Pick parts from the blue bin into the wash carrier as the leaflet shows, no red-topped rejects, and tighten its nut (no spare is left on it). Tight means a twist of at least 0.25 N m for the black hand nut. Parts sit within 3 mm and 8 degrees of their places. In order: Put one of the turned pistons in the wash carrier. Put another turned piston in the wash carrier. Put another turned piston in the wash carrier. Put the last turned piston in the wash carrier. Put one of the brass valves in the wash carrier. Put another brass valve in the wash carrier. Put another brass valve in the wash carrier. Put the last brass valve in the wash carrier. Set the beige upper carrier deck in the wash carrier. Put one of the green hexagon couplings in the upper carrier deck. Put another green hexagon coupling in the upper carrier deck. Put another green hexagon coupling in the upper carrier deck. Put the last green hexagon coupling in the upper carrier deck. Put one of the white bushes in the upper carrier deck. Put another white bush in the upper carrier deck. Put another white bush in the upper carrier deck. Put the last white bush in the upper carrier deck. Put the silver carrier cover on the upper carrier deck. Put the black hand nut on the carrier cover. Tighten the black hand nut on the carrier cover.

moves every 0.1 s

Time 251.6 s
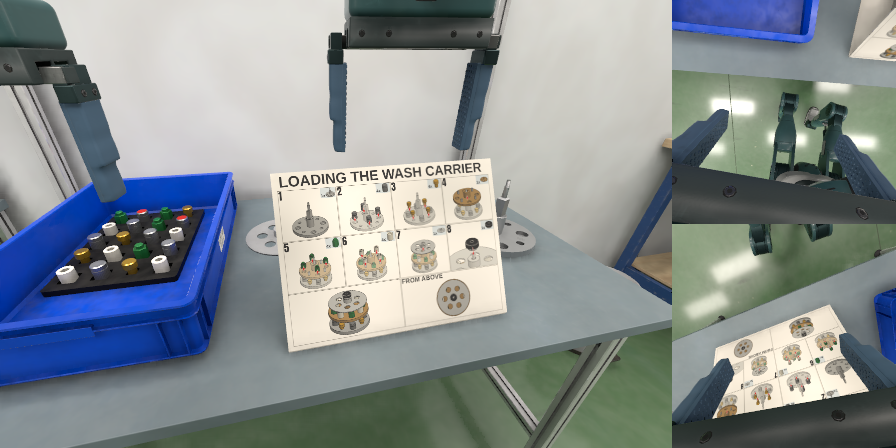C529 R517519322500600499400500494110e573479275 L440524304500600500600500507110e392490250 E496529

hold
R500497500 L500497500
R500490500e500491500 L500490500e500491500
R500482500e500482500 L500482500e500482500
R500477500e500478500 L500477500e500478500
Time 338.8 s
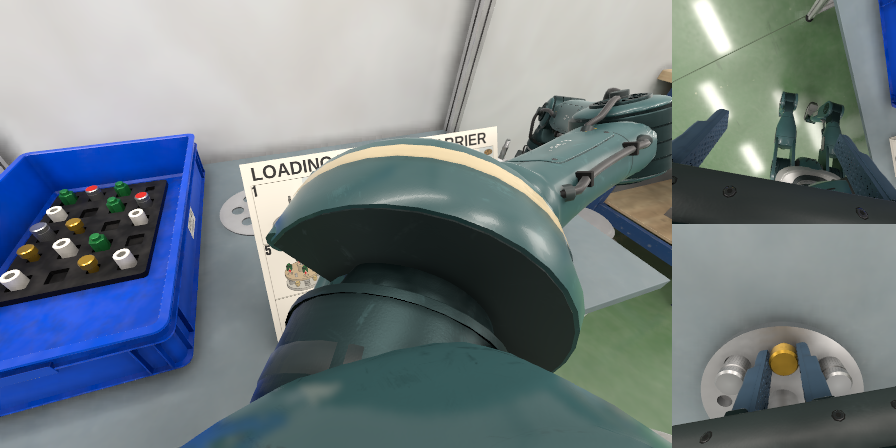C542 R610611392498600500441499419027e579537327 L407519201500600500530500595110e439485137 E428542

hold
hold
hold
R500495500
R500486500
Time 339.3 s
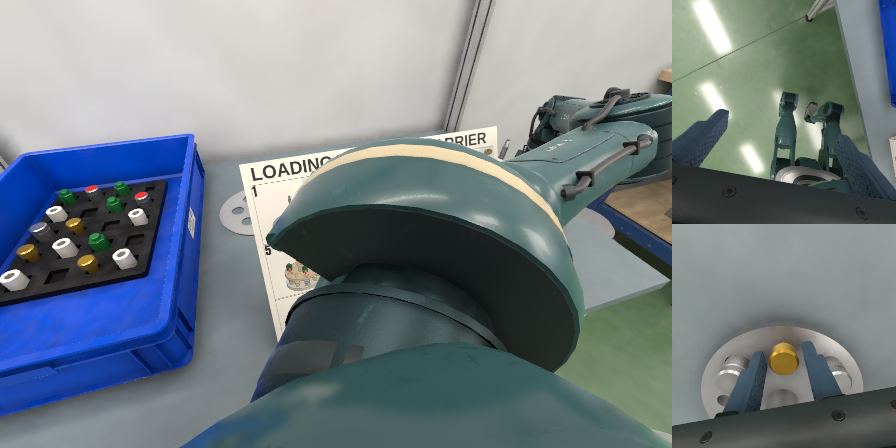C542 R610611392498600500441499419038e579537326 L407519201500600500530500595110e439485137 E428542

R500471500
R499456500
R496447500500498500500
R490445500500494500500
R480448501500488500500e498472491
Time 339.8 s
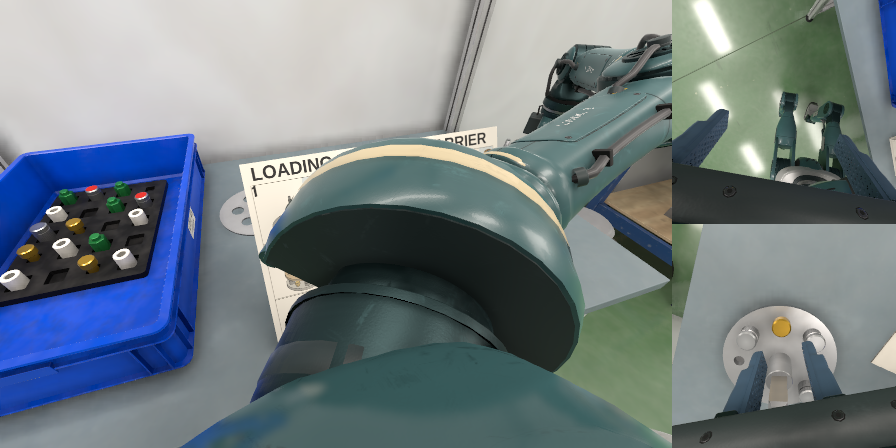C542 R608587392499600500445499417038e579523324 L407519201500600500530500595110e439485137 E428542

R468454502500481500500
R456464504500472500506
R443478505500465500500
R436492505500461500500
R434503506500459499500e498497502
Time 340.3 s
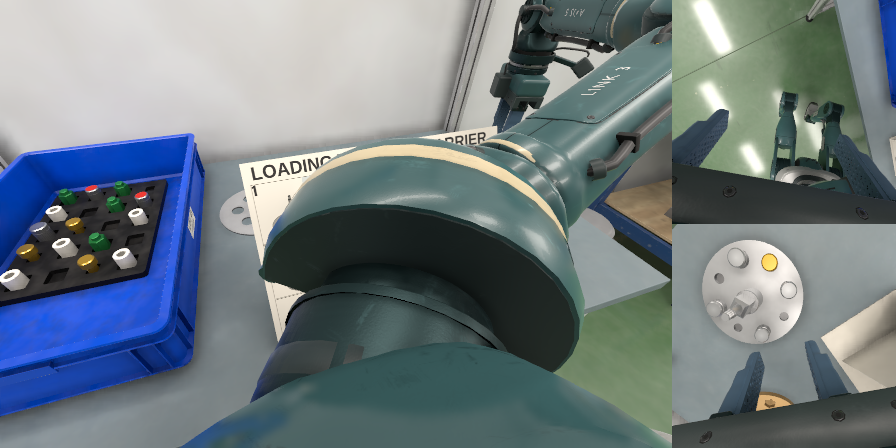C542 R582571394499600500497500400044e577510319 L407519201500600500530500595110e439485137 E428542

R434510506500459499500
R434513506500459500500
R436513505500460500500
R440512505500463500500e491509519
R451510504500470500500e492510518
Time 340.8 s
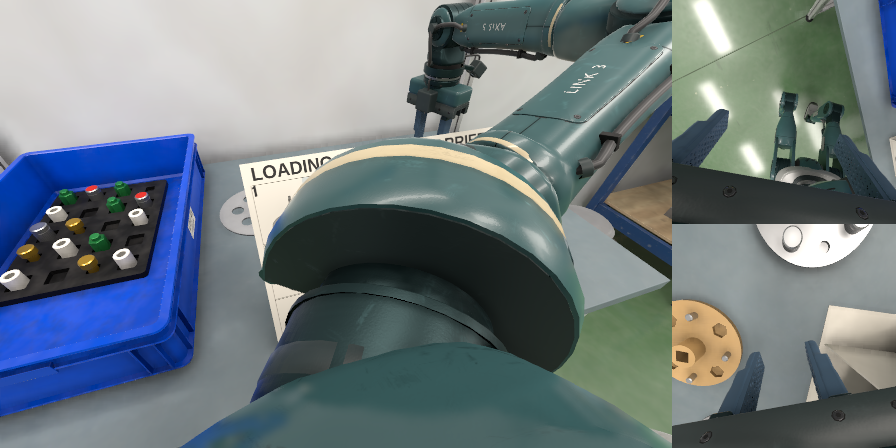C542 R547577397501600500567499425044e573513327 L407519201500600500530500595110e439485137 E428542

R466507503500479500500
R481504502500488501500
hold
R499500500
hold
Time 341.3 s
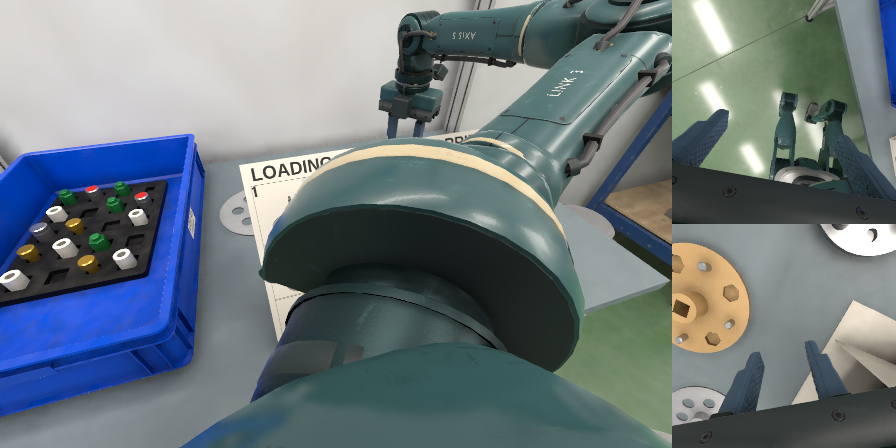C542 R537579398500600500581500441044e571515331 L407520201500600500530500595110e439485137 E428542

hold
B502501504
R500500500 B508503514
B515506528
B523509542
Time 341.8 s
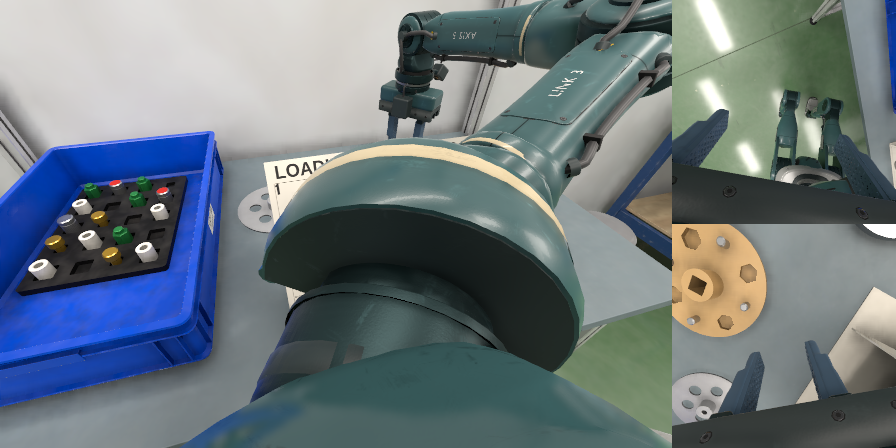C542 R537579398500600500581500441044e574515330 L407519201500600500530500595110e439485138 E428542

B529512553
B533514562
B536516568
B537517571
B537517571
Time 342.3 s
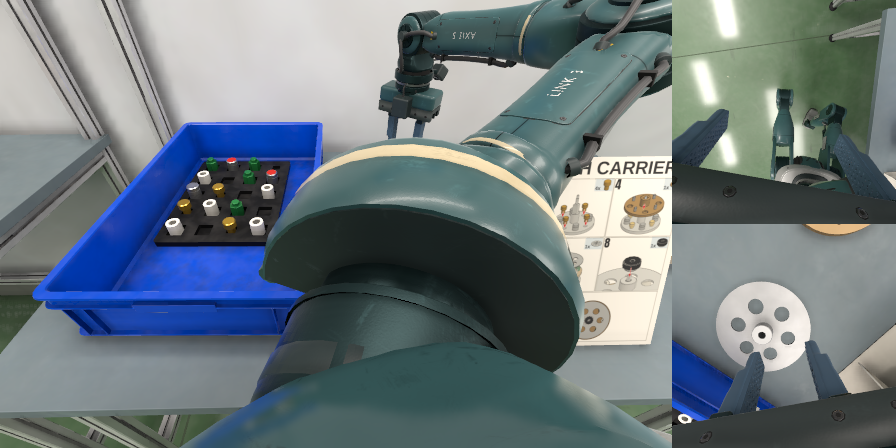C542 R537579398500600500581500441044e576515329 L407520201500600500530500595110e439485138 E428542

B535515567
B532514561
B527512551
B520509539
B513505525
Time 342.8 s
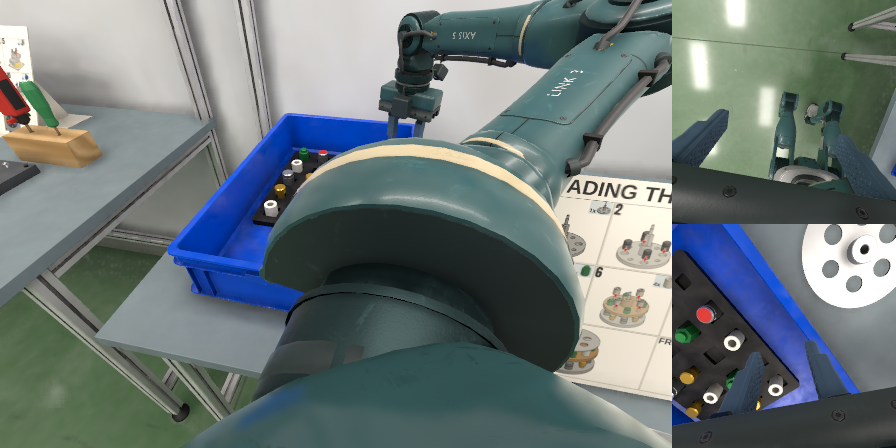C542 R537579398501600500581500441044e573515331 L407520201500600501530499595110e439485137 E428542

B505502511
hold
hold
hold
hold
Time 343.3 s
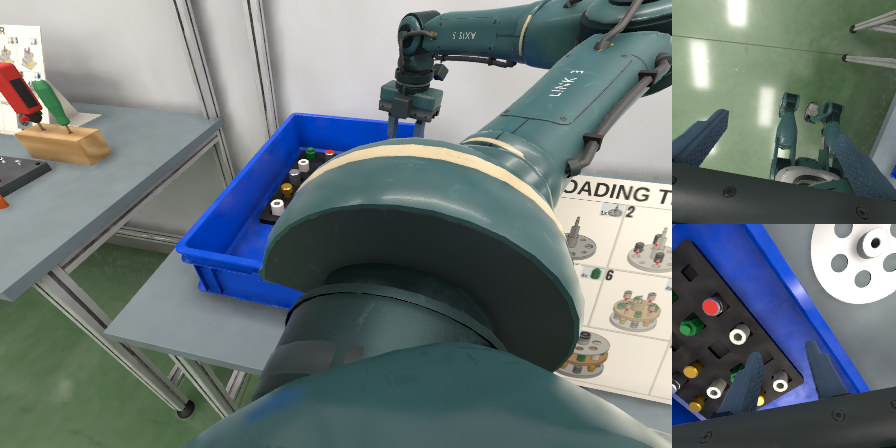C542 R537579398500600500581500441044e571515331 L407520201500600500530500595110e439485137 E428542

hold
hold
R491501501500494500500
R479503502500487500500
R462505504500477500500
R448507506500469499500
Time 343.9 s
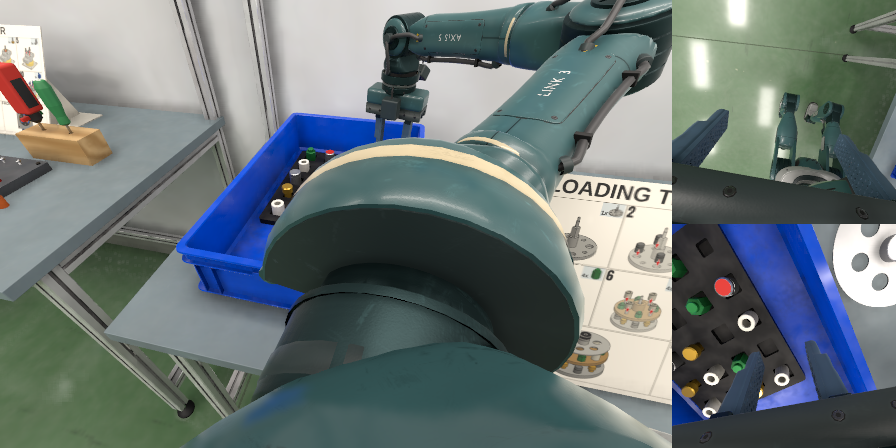C542 R528580399500600500591500458044e568516335 L407520201500600500530500595110e439485137 E428542

R438508507500463499500e473517532
R434509507500460500500e468522534
R432509508500458500500e462524534
R433510507500459499500e459528531
R435512507500461500500
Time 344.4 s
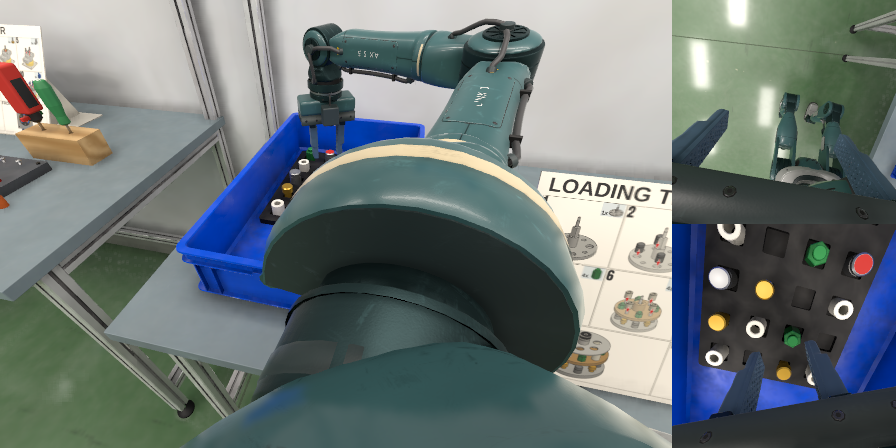C542 R493585403501600500595499532044e549528353 L407519201500600500531500595110e439485137 E428542

R439516507500463500500
R454526505500472500500
R470534503501482500500
R486533502501490500500
R495526501
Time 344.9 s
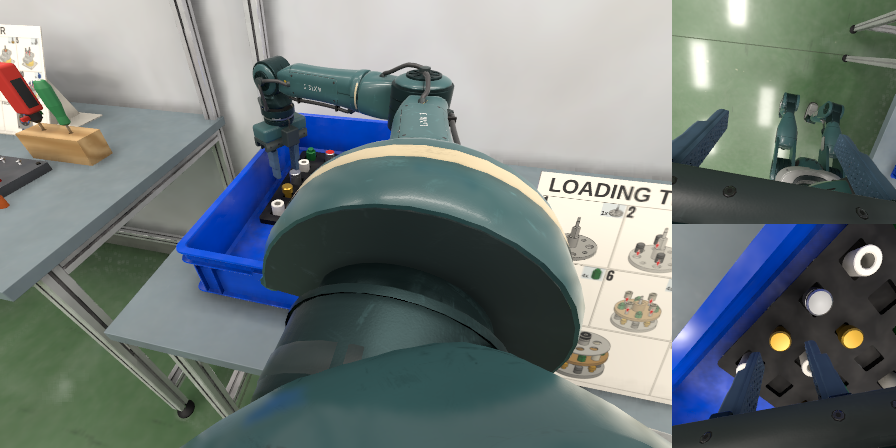C542 R471599405501600500570500571044e531541361 L407520201500600500530500595110e439485137 E428542

R499514501
hold
hold
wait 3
R501500500
hold
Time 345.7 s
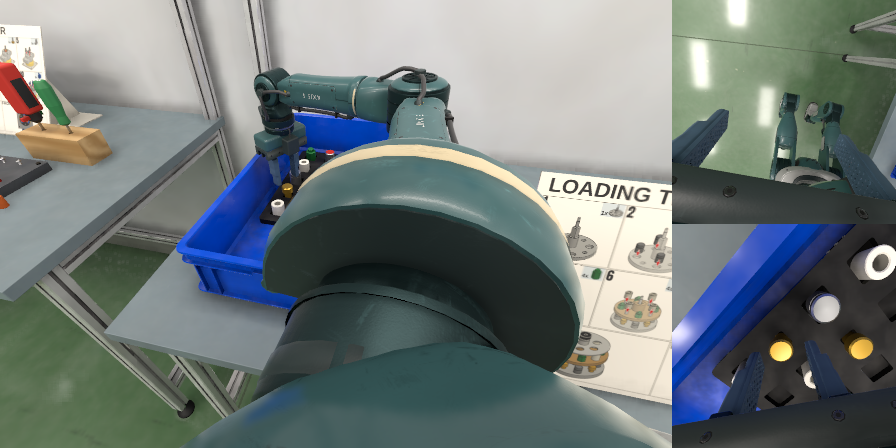C542 R470603405500600500570499571044e531541361 L407520201500600500530500595110e439485137 E428542

hold
hold
R500508497499499500500
R500515495498499500500
R499518496498500500500
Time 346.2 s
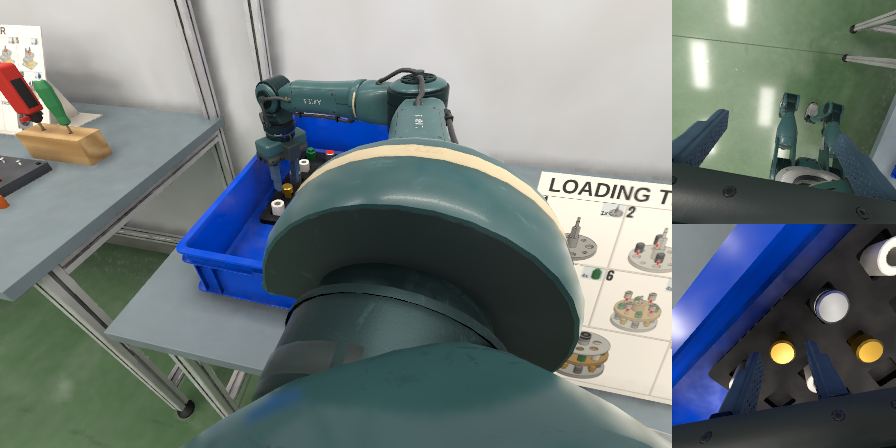C542 R470607404500600499570501572044e531542361 L407520201500600500530500595110e439485137 E428542

R499517499499501500460
R500511500500500500460
R500503500500500500460
R500500500500500500465
R500500500
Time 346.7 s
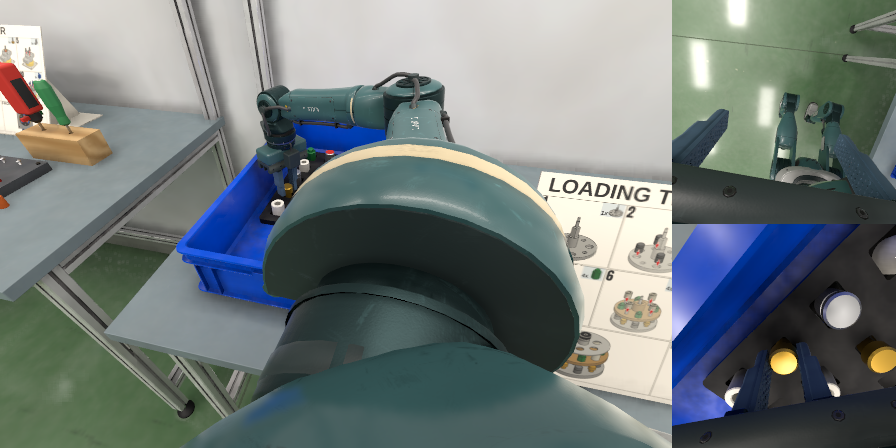C542 R470611404501600498570501571027e530543361 L407520201500600500530500595110e439485137 E428542

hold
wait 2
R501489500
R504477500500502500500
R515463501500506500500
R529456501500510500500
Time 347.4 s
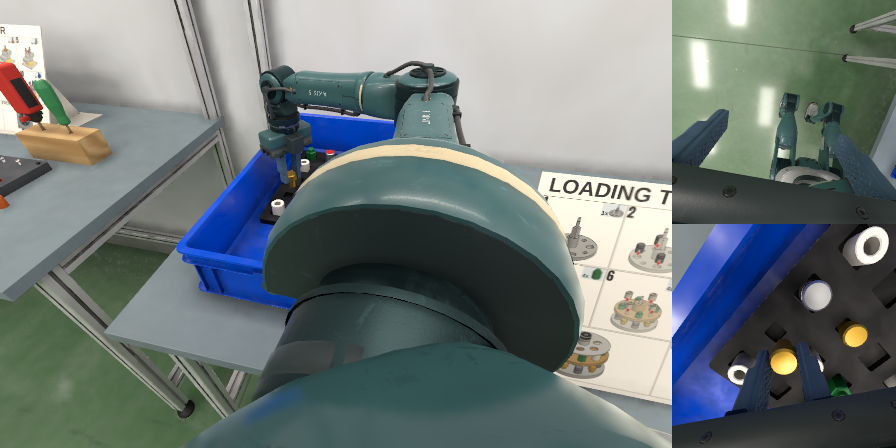C542 R475599404500600498574501567027e533540360 L407520201500600500530500595110e439485137 E428542

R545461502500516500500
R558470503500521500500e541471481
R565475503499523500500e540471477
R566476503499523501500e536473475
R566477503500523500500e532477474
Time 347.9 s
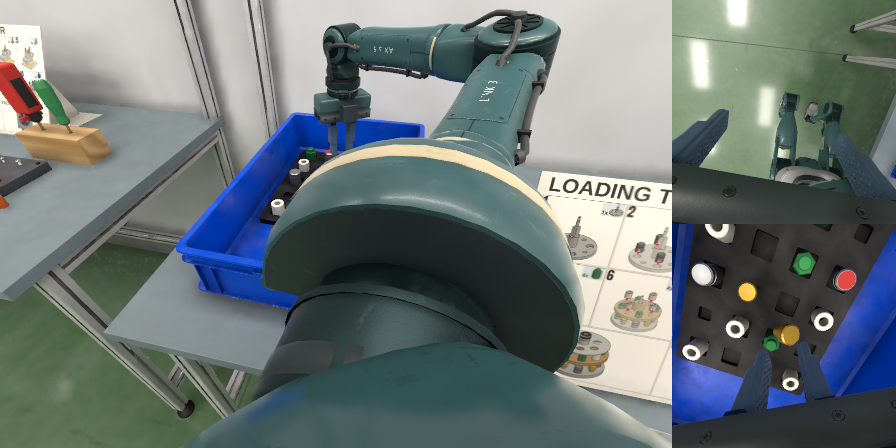C542 R508583406499600498595502532025e554523350 L407519201500600500530500595110e439485137 E428542

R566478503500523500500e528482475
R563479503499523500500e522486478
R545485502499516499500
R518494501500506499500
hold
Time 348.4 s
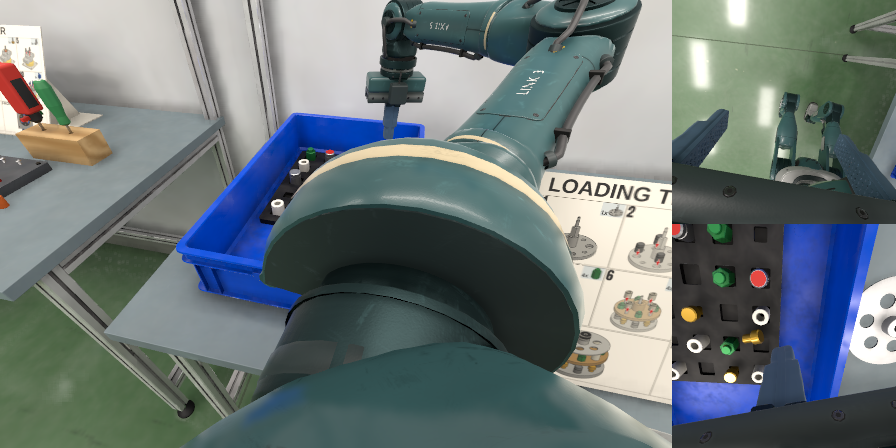C542 R530576407498600498600502505000e564517340 L407519201500600500530500595110e439485137 E428542

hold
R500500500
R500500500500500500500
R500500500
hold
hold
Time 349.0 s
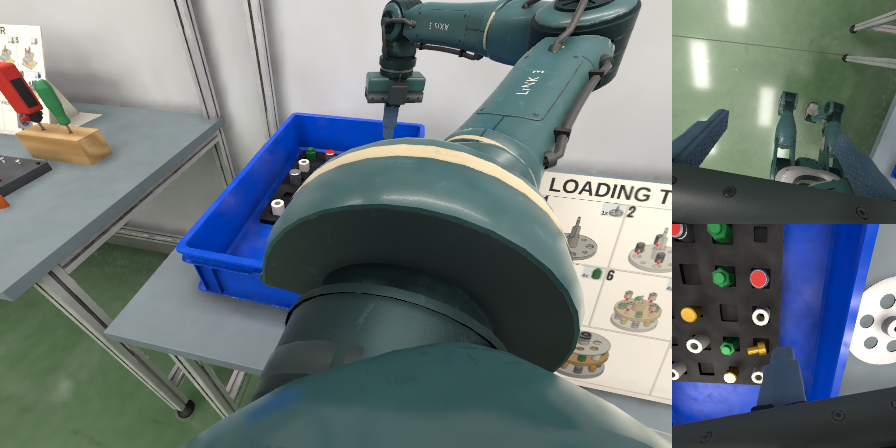C542 R530576407499600498600501505000e564517340 L407519201500600500530500595110e439485137 E428542

B503503497
B510508492
B518513486
B525518480
B531523474
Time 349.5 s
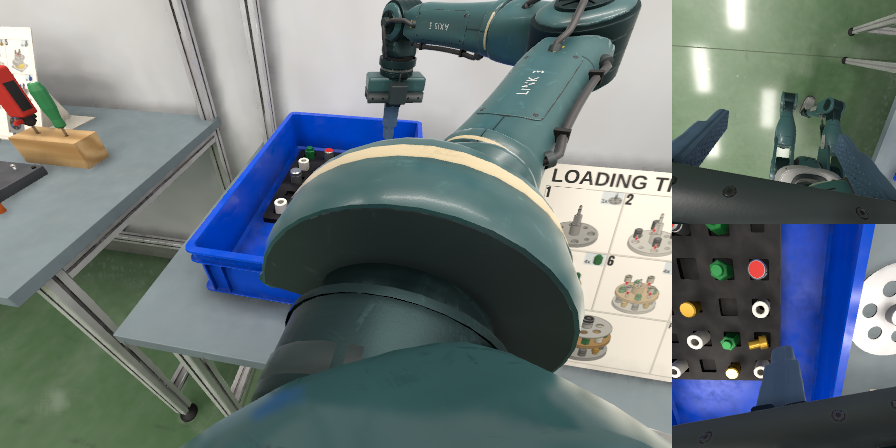C542 R530576406499600498600502505000e565517341 L407519201500600500530500595110e442485137 E428542

B536527470
B541530466
B544532464
B545533463
B546533462
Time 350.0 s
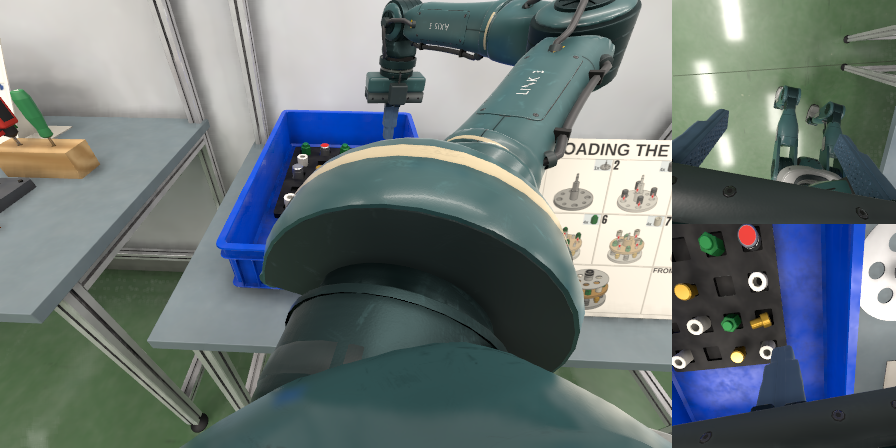C542 R530576407499600498600502505000e565517342 L407519201500600500530500595110e443485137 E428542

B546533462
B544532464
B540529467
B535526471
B529522475
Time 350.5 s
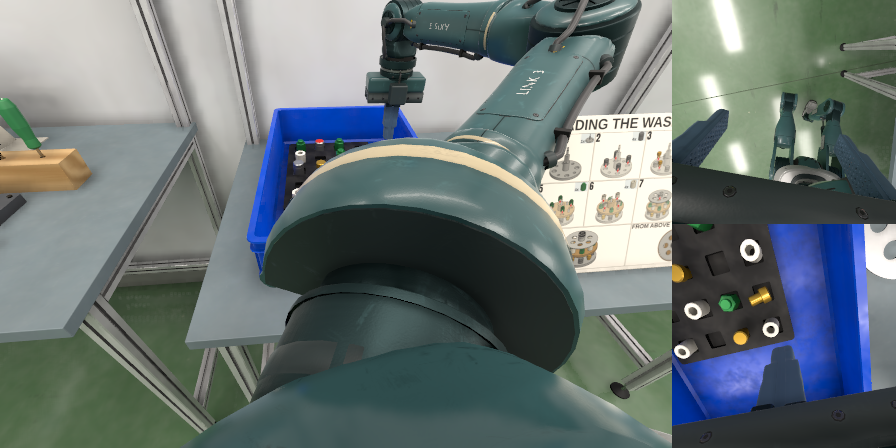C542 R530576407499600498600501505000e565517341 L407520201500600500530500595110e442485137 E428542

B523517480
B516512486
B509507493
hold
hold
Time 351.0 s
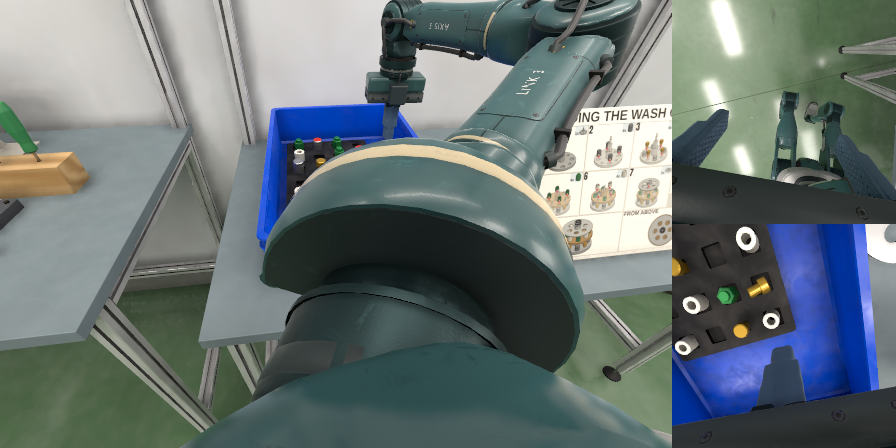C542 R530576407499600498600501505000e564517340 L407520201500600500530500595110e439485137 E428542

hold
hold
hold
R498502503502489502536
R495505507503478504500
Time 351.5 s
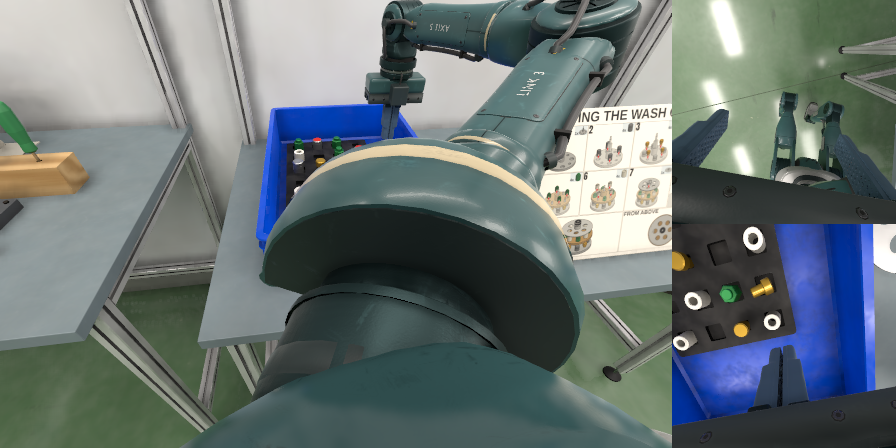C542 R530576407497600500599503516006e564518340 L407519201500600500530500595110e439485137 E428542

R492507510504469505500
R490509512505462506500
R490510512506459507500
R491509511506459508500e500518505
R491509511506459507500e496519509
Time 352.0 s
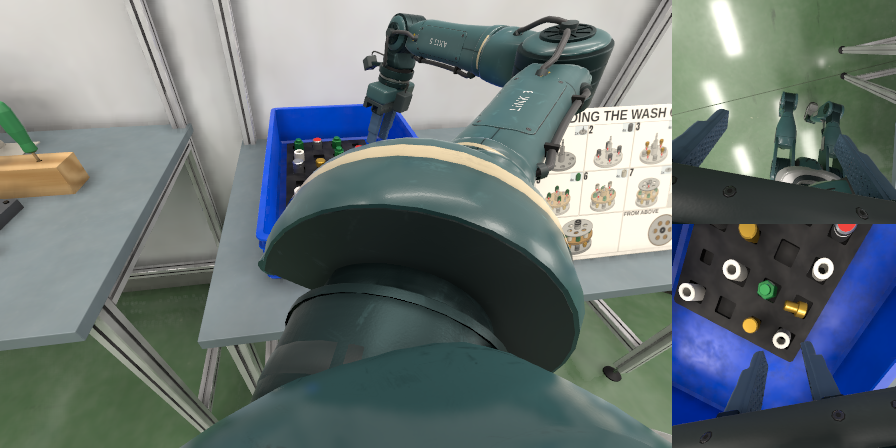C542 R524581414481598502562510578036e564525342 L407519201500600500530500595110e439485137 E428542

R490511511506458507500
R490514510506458507500
R491517510506459507500
R492524510506461507500
R493529508505465506500
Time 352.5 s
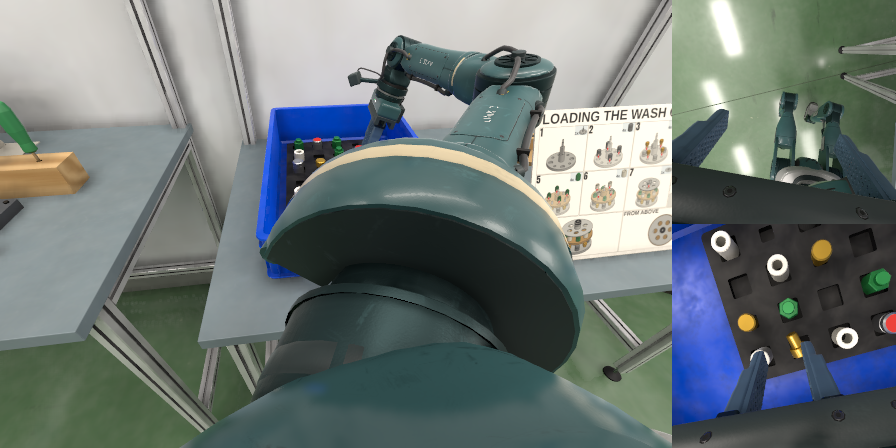C542 R519591419468595494490503599036e557533349 L407519201500600501530500595110e439485137 E428542

R495528505503477504500
R498522502502489502500
R500512501
hold
hold
hold
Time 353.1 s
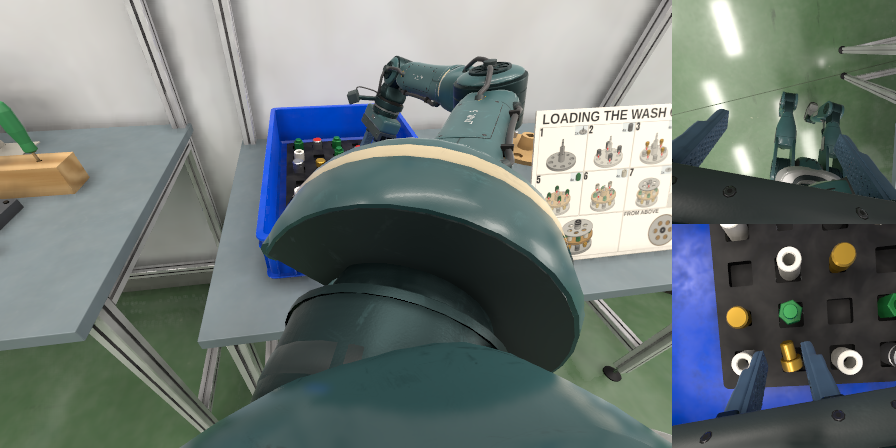C542 R518599420466594491474500597036e552536352 L407519201500600500530500595110e439485137 E428542

R498508500501498496500
R497516500501496494500
R497521500501497495500
R499522500
R499520500
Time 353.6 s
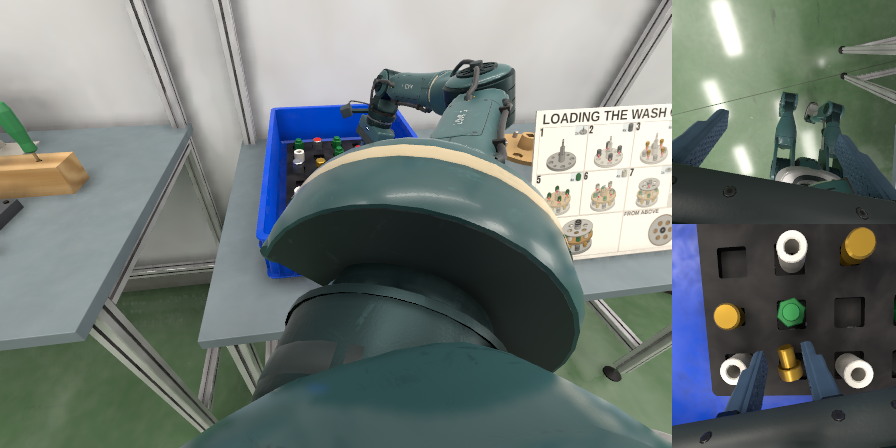C542 R517607420473596492470500596036e550537354 L407519201500600500530500595110e439485137 E428542

R500517500500500500464
R501510500
hold
R500500500
hold
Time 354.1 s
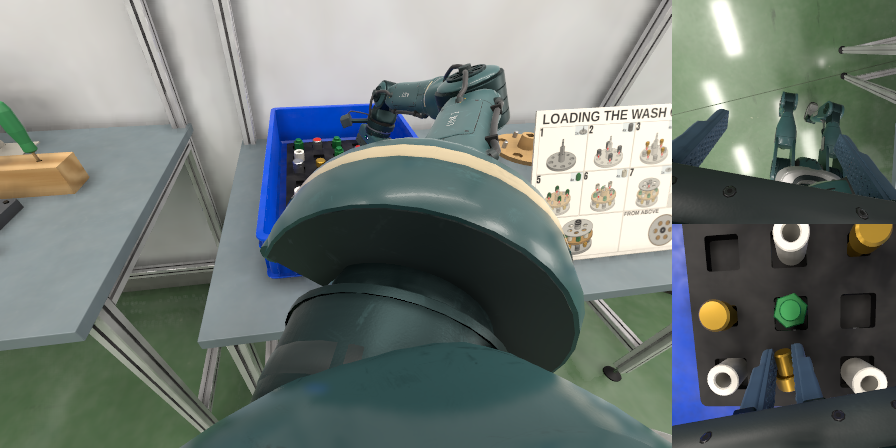C542 R517612420473596492470500596017e548538355 L407519201500600500530500595110e439485137 E428542

hold
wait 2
R500491500
R500481499
R500472499e509498495
R499467496501499499500e512498494
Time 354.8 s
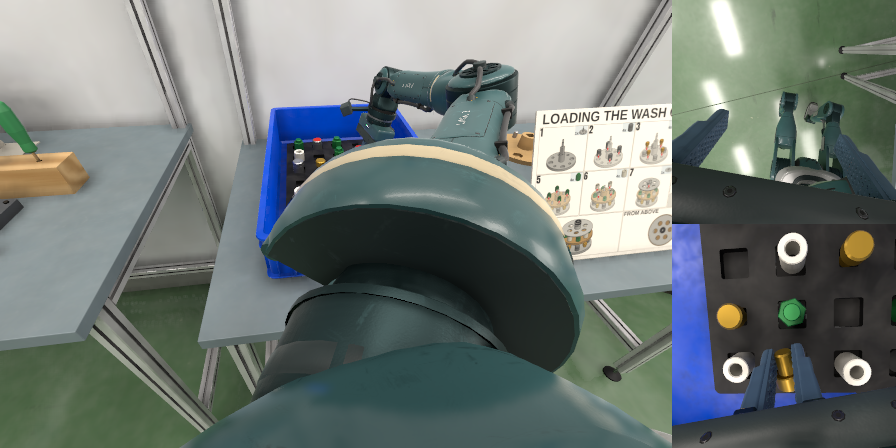C542 R517603420473596492470500595017e551537353 L407519201500600500530500595110e439485137 E428542

R496473487502497497500
R495483475503495494500
R492493463504492491500
R490499455505490490500
R489501451506490489500
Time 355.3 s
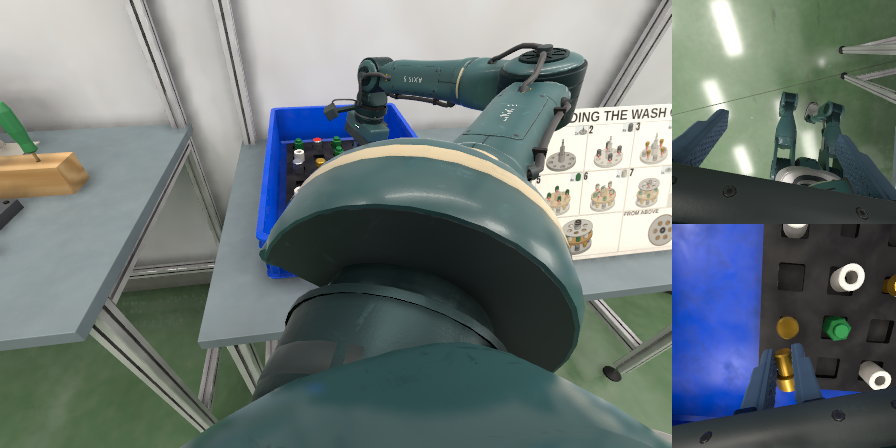C542 R514597402489599497458498591017e563531345 L407520201500600500530500595110e439485137 E428542

R489501450505490489500e516489484
R489501449505490489500
R489502452505490489500
R491508461504491491500
R493516471502494494500
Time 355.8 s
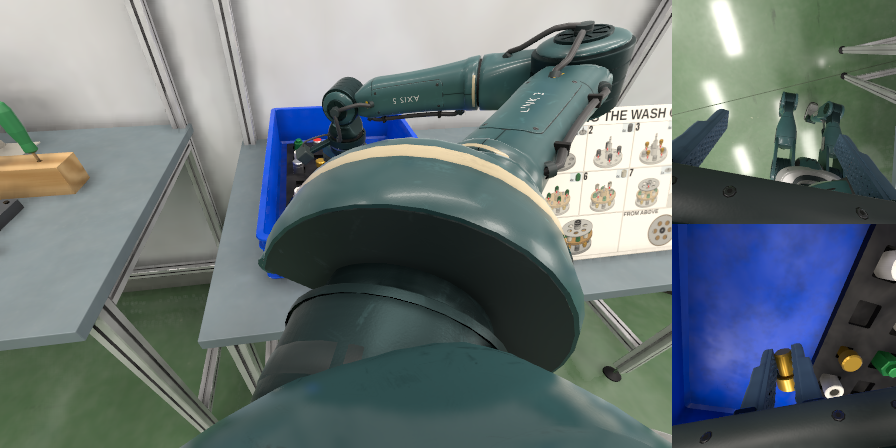C542 R509600378509599507442499582017e567524339 L407520201500600500530500595110e439485137 E428542

R496524483501497497500
R498528493500498498500
R499527498e493506508
R500523500e495506506
R500517500e497503504
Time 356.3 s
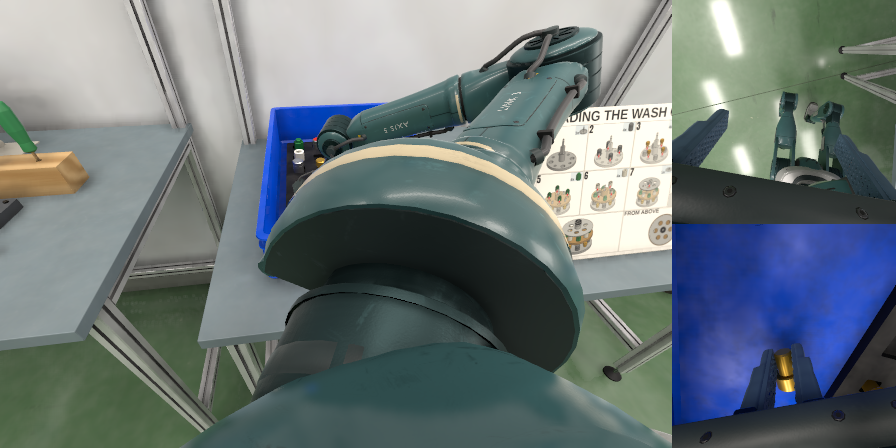C542 R508614375511599508440500580017e564526343 L407519201500600500530500595110e439485137 E428542

R500511499
R500505500
hold
hold
hold
R500500500500500500527
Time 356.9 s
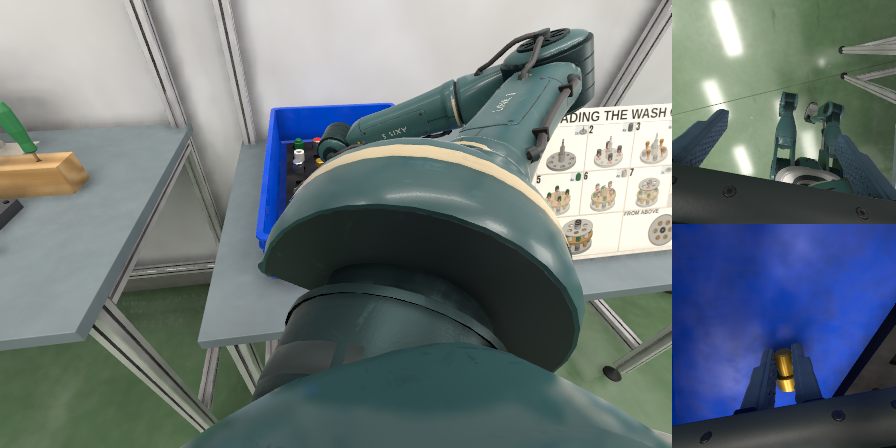C542 R508616375511599508440500580018e563526344 L407519201500600500530500595110e439485137 E428542

hold
hold
hold
hold
hold
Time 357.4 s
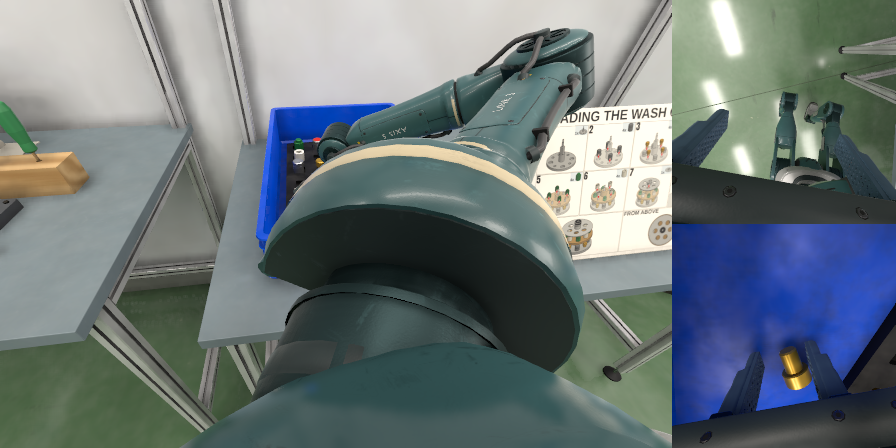C542 R508616375511599508440500580044e563526344 L407519201500600500530500595110e439485137 E428542

R501499500497500504500
R502498501492500511500
R504497503487500517500
R505496503483500522500e519512484
R505497504481500525500e517522487
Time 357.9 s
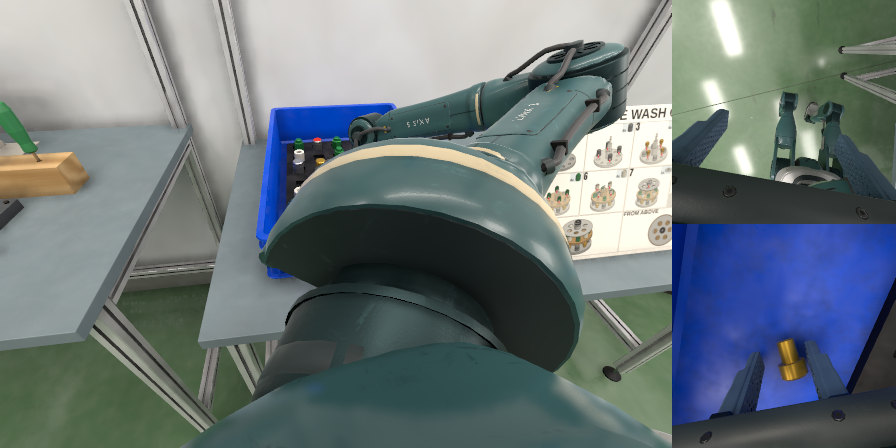C542 R510614376482597486441501580044e569528338 L407520201500600500530500595110e439486137 E428542

R505498503481500526500e511526492
R505500503482500524500e505526497
R504500503484500521500e499524503
R502500502489499515500e497518503
hold
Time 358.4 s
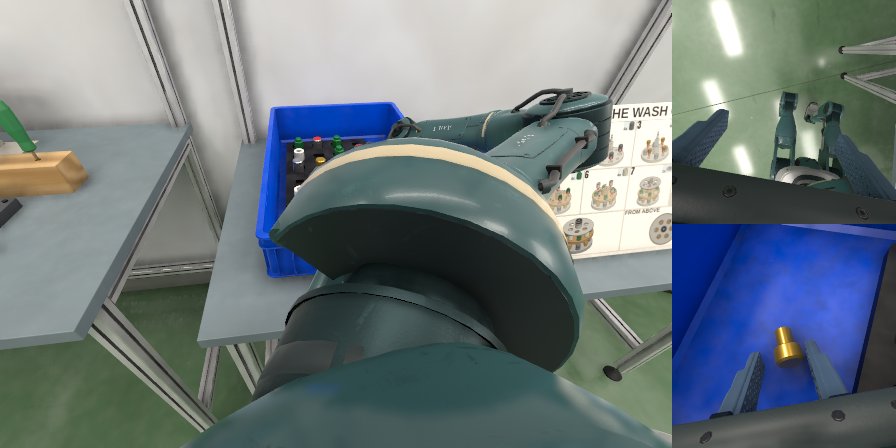C542 R511613377449577462440500580044e571540337 L407519201500600500530500595110e439485137 E428542

R500500499499500501500
hold
hold
hold
R498501502500497500500
R496501503499494500460
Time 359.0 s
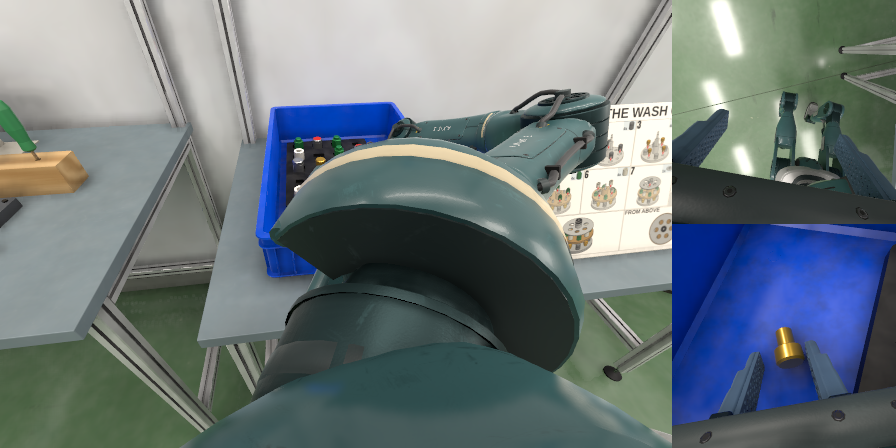C542 R511613378449577461439500579044e571541338 L407519201500600500530500595110e439485137 E428542

R497501502499495500460
R499500501500498500460
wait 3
R500500500
hold
hold
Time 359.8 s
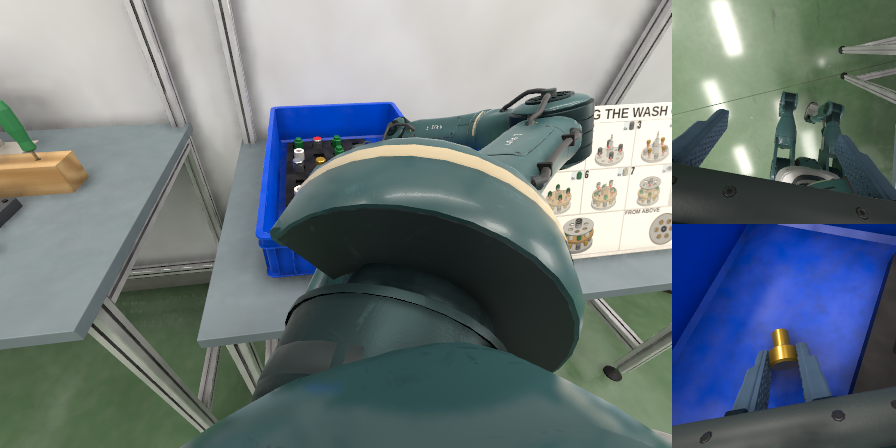C542 R510613378451576458435500576027e569541340 L407519201500600500530500595110e439485137 E428542

R501494502506500494500
R503489503512500486500
R506488503517501479500
R509489504520501476500
R511492504522500475500e501474495
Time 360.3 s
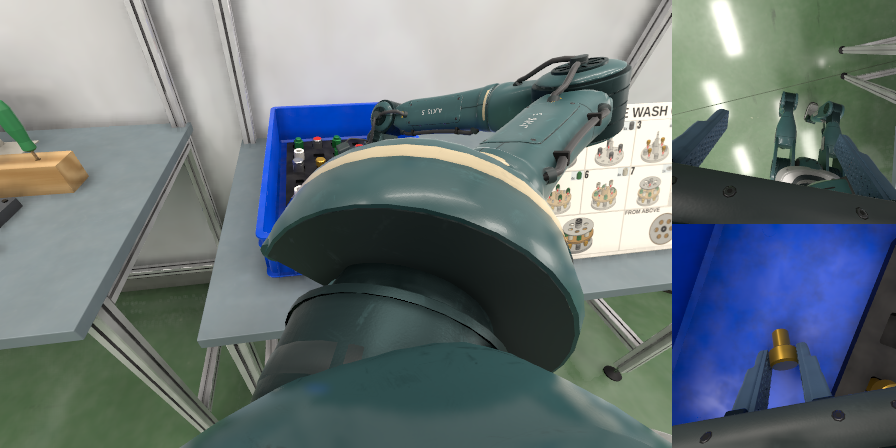C542 R513609379476595479436501577027e571530337 L407519201500600500530500595110e439485137 E428542

R512496504522499475500
R514498504522500475500
R515499504522500474500
R514498504522500474500e482490514
R513498503522501475500e481497517
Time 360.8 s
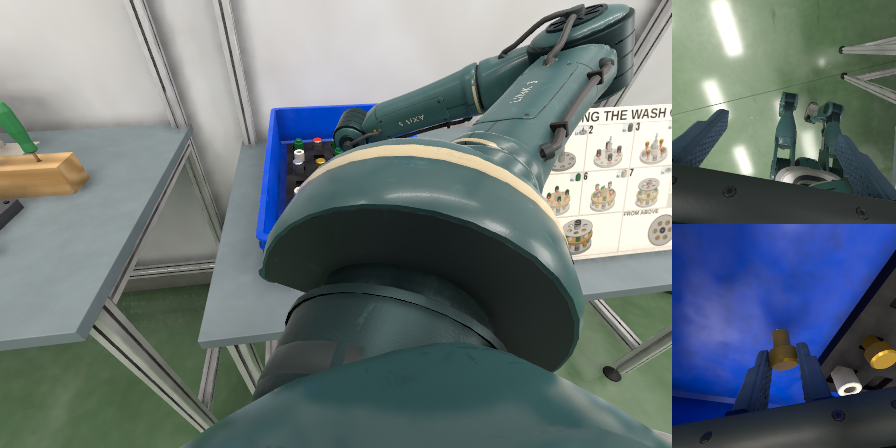C542 R521609381525595520436501577027e565520340 L407520201500600500530500595110e439485137 E428542

R511499503519501479500e480502518
R508501502513500485500e483505515
R505505501507500492500
R502507500
hold
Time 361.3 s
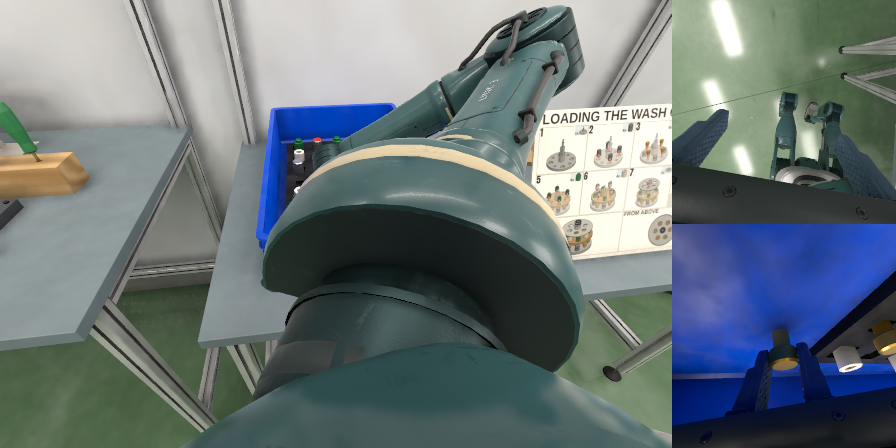C542 R525611382547579539436500577027e558522346 L407519201500600500530500595110e439485137 E428542

R500501500
hold
hold
R500500500500500499517
hold
R500500500500500500500
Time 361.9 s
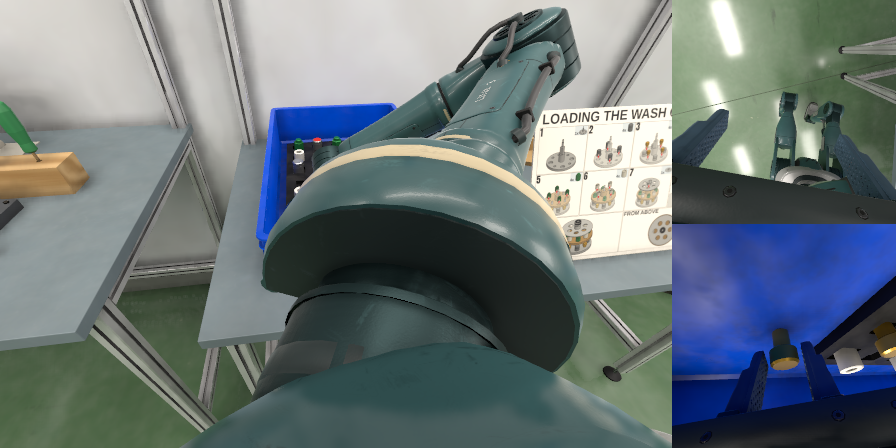C542 R525611382547579539436501577040e557522347 L407520201500600500530500595110e439485137 E428542

hold
R500498500
R500491500
R500481500
R500469500500502500500
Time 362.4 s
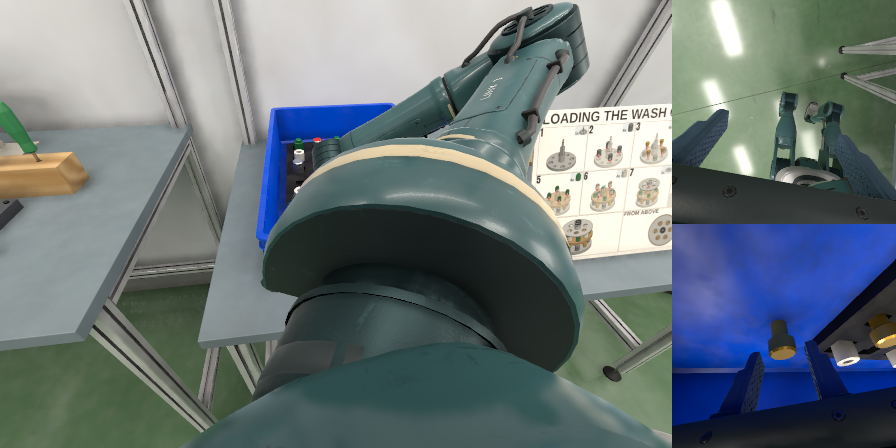C542 R525607382547579539436500577044e559521345 L407520201500600500530500595110e439485137 E428542

R500462500501505502500e514492486
R502472499503518507500e512500490
R503487499504532512500e506506497
R502497499504538515500e505510499
R501501498504540516500
